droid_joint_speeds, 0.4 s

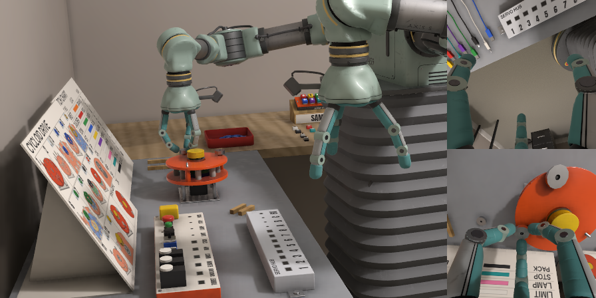R joints 79 26 -77 86 -142 121 138, 551 -127 106, 0 0 -100, 51 86 0, 22, tips 0 -19 146, 17 10 146, -16 9 145. L joints 116 83 -104 104 -128 125 -113, 378 509 209, 0 0 -100, 0 -100 0, 142, tips 0 82 147, 71 -41 147, -71 -41 147. Torso joints 327. Base. Camera 780 1525 494, -19 -95 -23, -98 21 -6

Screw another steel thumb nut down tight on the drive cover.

[0.17, 0.01, -0.29, 0.00, 0.33, -0.30, -1.96, 0.80, 0.000, -0.004, 0.000, 0.003, 0.002, 0.000, -0.007, 0.002, 0.002, -0.01, 0.00, 0.00, 0.00, 0.00, -0.01, 0.00, 0.00, 0.000, 0.000, 0.000, 0.000, 0.000, 0.000, 0.000, 0.000, 0.000, 0.001, 0.000, 0.000, 0.000]
